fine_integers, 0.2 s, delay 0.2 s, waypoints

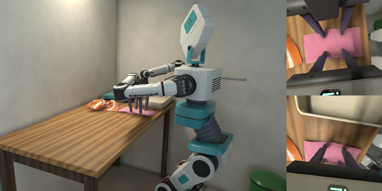R 484 -50 822, -4 20 -98, -98 -21 -1, 66. L 470 33 823, 5 -24 -97, -98 -21 0, 66. Base. Camera -400 1242 1290, 54 -81 -23, -82 -56 4
48408,-5004,82180,-23351,18772,2382,6620,47046,3335,82307,23139,-18718,2892,6557,0,0,0

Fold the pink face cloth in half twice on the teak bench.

48408,-5004,81780,-23331,18745,2500,6016,47046,3335,81907,23238,-18561,2865,6037,67,1,0
